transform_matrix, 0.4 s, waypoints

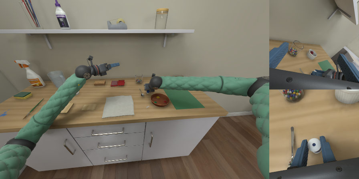R 817 -192 951, 69 5 -72, 7 -100 0, 27. L 808 92 1177, 66 -75 -7, -65 -62 44, 110. Camera 152 -8 1406, 83 -7 -56, -9 -100 0
right matrix: 0.719 0.069 0.692 0.817 0.046 -0.998 0.051 -0.192 0.693 -0.005 -0.721 0.951; gripper: 0.027
left matrix: 0.372 -0.650 0.663 0.808 0.244 -0.620 -0.745 0.092 0.896 0.439 -0.072 1.177; gripper: 0.110

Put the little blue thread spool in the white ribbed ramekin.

right matrix: 0.718 0.068 0.693 0.816 0.047 -0.998 0.050 -0.192 0.695 -0.004 -0.719 0.971; gripper: 0.019
left matrix: 0.372 -0.650 0.663 0.807 0.244 -0.621 -0.745 0.092 0.896 0.439 -0.072 1.177
